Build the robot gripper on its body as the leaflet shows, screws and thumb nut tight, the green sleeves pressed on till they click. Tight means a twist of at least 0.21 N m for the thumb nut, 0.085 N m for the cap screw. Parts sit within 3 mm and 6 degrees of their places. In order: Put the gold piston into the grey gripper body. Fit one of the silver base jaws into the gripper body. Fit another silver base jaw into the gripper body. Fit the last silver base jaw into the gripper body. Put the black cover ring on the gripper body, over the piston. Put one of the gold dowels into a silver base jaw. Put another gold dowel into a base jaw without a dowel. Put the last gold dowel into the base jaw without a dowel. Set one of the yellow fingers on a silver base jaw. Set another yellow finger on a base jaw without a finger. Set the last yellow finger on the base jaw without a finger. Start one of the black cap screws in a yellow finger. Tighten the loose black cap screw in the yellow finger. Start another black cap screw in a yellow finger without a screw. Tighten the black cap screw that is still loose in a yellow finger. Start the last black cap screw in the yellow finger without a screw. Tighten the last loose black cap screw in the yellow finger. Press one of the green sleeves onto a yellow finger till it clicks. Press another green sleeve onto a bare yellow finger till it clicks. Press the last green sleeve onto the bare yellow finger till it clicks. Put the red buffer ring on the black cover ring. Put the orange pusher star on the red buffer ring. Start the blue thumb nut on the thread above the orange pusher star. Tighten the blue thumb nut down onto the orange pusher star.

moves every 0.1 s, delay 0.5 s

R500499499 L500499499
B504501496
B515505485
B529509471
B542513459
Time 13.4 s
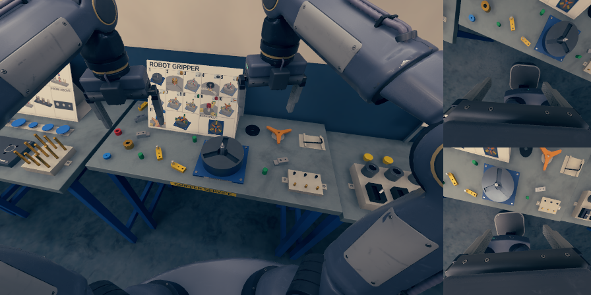C549 R525576345500600500599500511110e559534276 L448579337500600500599500511110e426535263 E494549

B551515450
B557516444
B557516443
R501500499 B552515448
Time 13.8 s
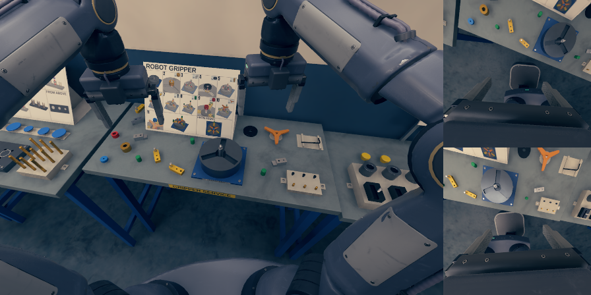C549 R525576346500600500599500511110e559534277 L448578337500600500599500511110e426535262 E494549

B544513456
B533510467
B518506482
hold
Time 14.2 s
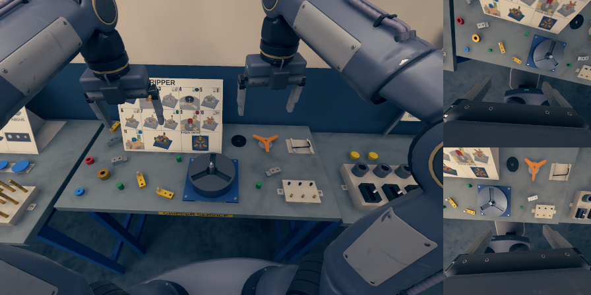C549 R525576346500600500599500511110e560534275 L448579337500600500599500511110e427535258 E494549

hold
hold
hold
hold
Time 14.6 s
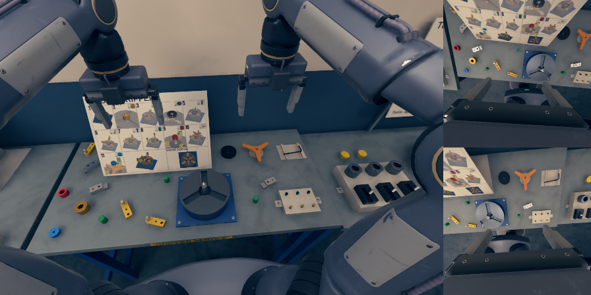C549 R526576345500600500599500511110e560534275 L448579336500600499599500511110e427535260 E494549

L500500499
hold
hold
hold
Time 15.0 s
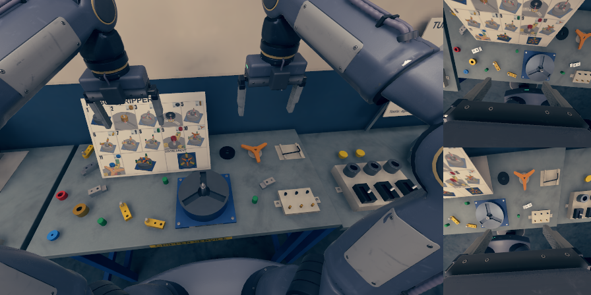C549 R525576345500600500599500511110e559534277 L448579336500600500599500511110e426535263 E494549

E501501
E511510
E523521
E527526
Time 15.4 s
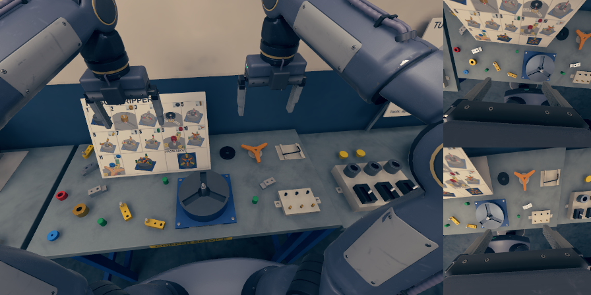C549 R525576345500600500599500511110e559534277 L448579336500600500599500511110e426535263 E494549

hold
hold
hold
hold
hold
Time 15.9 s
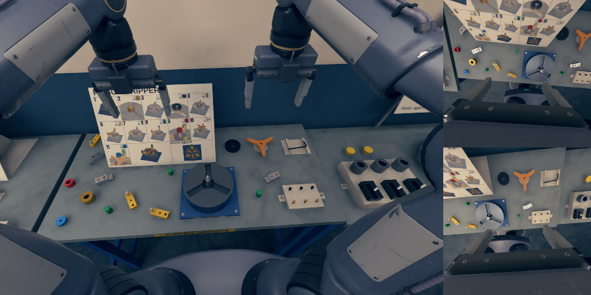C552 R531575344500600500600500506110e561533274 L454578340500600500600500506110e428534267 E497552

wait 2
R508508497500497500460 L495505498500500500460
R518518496500494500460 L488511497500500500460
R528528494500491500460 L480518495500500500460
R533535492500489500500 L474525495
R536539492501488500460 L467532494500500500460
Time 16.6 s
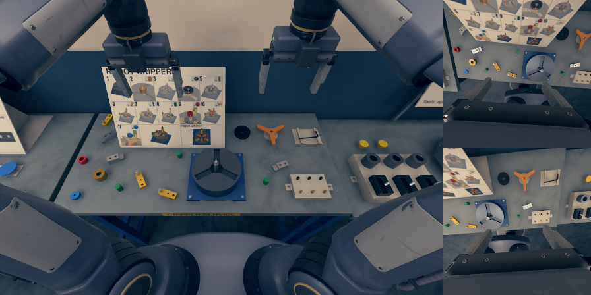C555 R537574343500600500600500501110e564532271 L459577343500600500600500501110e430533271 E500554

R535539492501488500462 L463535493500500500473
R533542493500489500500 L460537492
R528543494500491500500 L461537493
R521540495500494500500 L461537493
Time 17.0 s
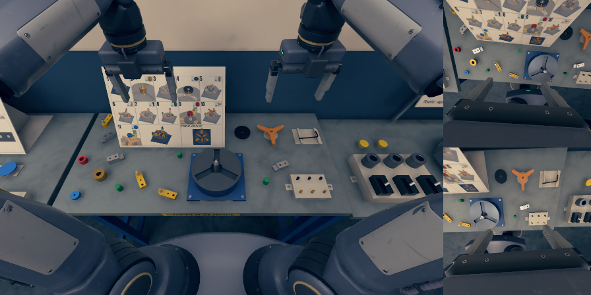C555 R544581342500600499600500509106e567532268 L455582342500600500600500501097e428533269 E500554

R514536496501496500500 L462536493
R509534497501497499500 L461537493
R507533498500498499500 L461537493
R504532499500498500500 L461537493
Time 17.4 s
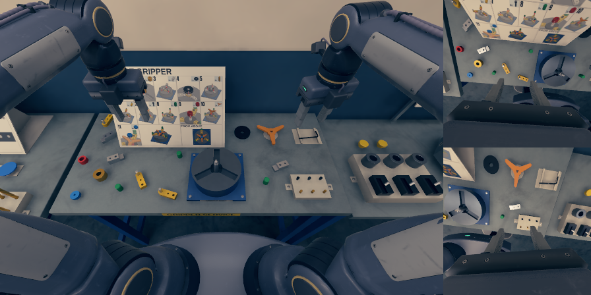C555 R558599340500600500597500526054e573533263 L439596339500600499600500501056e423533263 E500554

R503531498 L461537493
R501528498 L462537492
R501525498 L461537493
R500517499 L461537493
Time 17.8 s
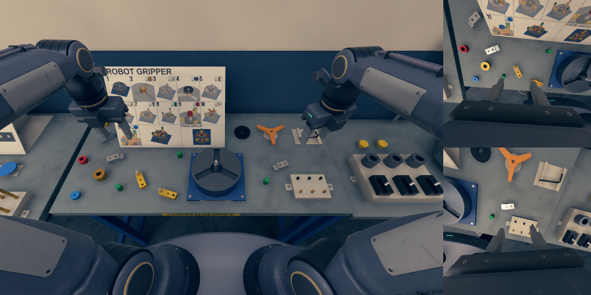C555 R565616338500600500594500533054e574533264 L423613337500600499600500501056e421534261 E500554

R500508499 L463536493
L473532495
R501500499 L485526497
L494517498501500501500
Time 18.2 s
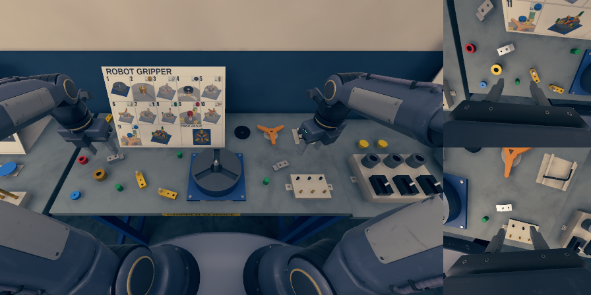C555 R567629338500600500594500535054e572533269 L406629334500600499600500501056e420535266 E500554

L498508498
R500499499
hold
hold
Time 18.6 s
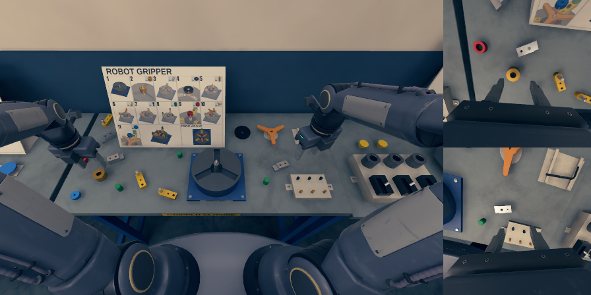C555 R567634338500600500594500534054e572534272 L392645331501600499600499501056e417538275 E500554

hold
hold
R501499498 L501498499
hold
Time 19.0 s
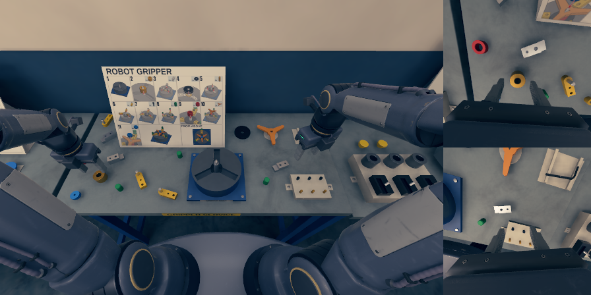C555 R567634338500600500594500534054e572534272 L390650331500600500600500501056e416539278 E500554

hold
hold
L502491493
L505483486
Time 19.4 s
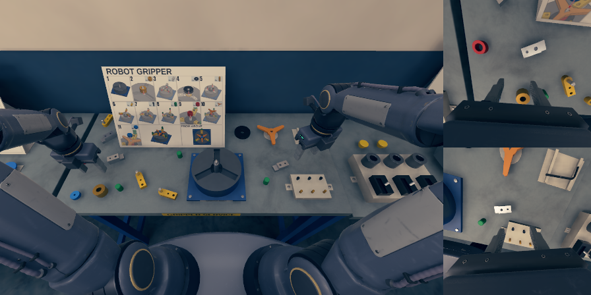C555 R567634338500600500594500534054e572534272 L390649331500600500600500501056e416539278 E500554

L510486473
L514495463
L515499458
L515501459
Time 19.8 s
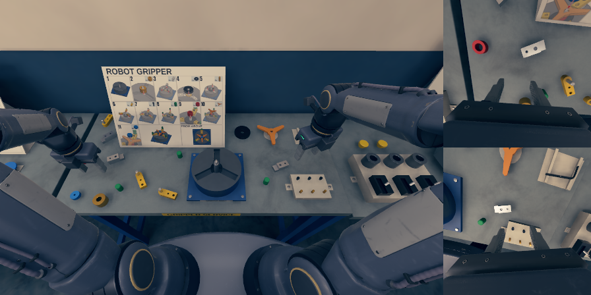C555 R567634338500600500594500534054e572534271 L390649331500600500600500501056e416539278 E500554

L511507470
L506512482
L503511492
L501507497
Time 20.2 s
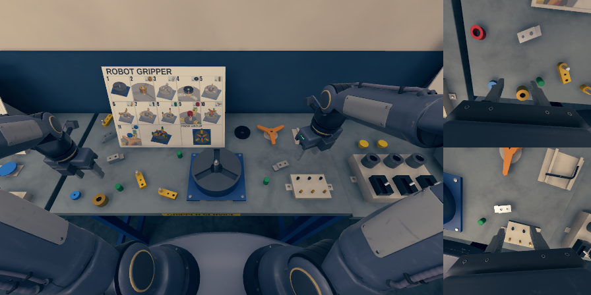C555 R567634338500600500594500534054e572534271 L394645321500600500600500501056e418536266 E500554

hold
hold
hold
L500507499
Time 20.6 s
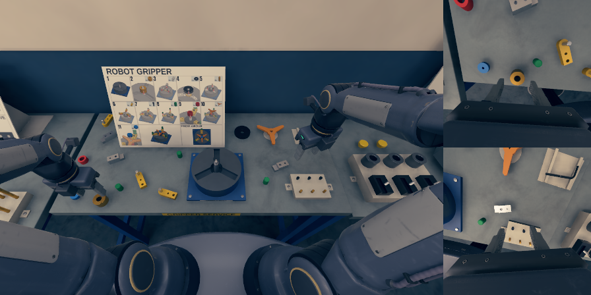C555 R567634338500600500594500534054e572534272 L398647309500600500600500501056e419534256 E500554

L500515500
L500517499
L500514499
L500508499
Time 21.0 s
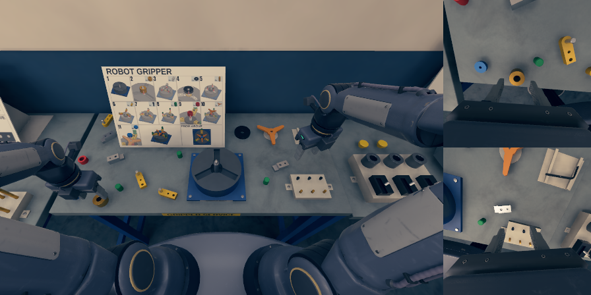C555 R567634338500600500594500534054e572534272 L399649308500600500600500501056e419534257 E500554

hold
hold
L501499499500500500460
L501499499500500499460
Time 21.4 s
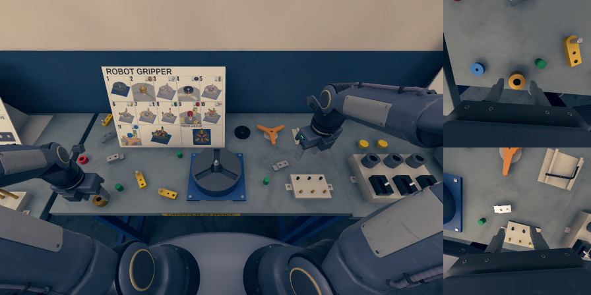C555 R567634338500600500594500534054e572534272 L399654308500600500600500501056e418535262 E500554

L500499499500500500460
L500500499500500500500
L500500499500500500460
L500499499500500500460
hold
